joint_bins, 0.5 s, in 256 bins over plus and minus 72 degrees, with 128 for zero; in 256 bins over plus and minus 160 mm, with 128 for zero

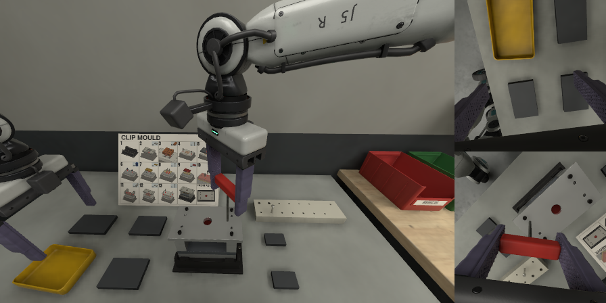R joints 136 10 -112 92 -44 80 122, 391 -3 281, 0 0 -100, 80 60 0, 75. L joints 133 75 -124 110 -78 93 -60, 393 394 179, 0 0 -100, 100 -4 0, 128. Torso joints 394. Base. Camera 160 -1 527, 86 -1 -51, -1 -100 0

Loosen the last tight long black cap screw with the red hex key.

132 128 121 133 132 123 157 130 128 128 128 128 128 128 128 255 128 128 128 128
